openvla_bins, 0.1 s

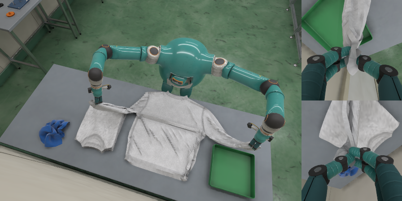R -332 2 1049, -21 58 79, 41 78 -46, 0, tips 0 -3 143, 12 3 145, -12 7 146. L 571 243 927, 9 65 75, 79 -50 34, 0, tips 0 7 143, 12 -6 145, -12 -10 146. Base. Camera 1218, 1 -47 -88

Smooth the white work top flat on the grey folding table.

128 128 128 128 128 128 0 128 128 128 128 128 128 128 128 128 128 128 128 128 127 128 0 128 128 128 128 128 128 128 128 128 128 128 128
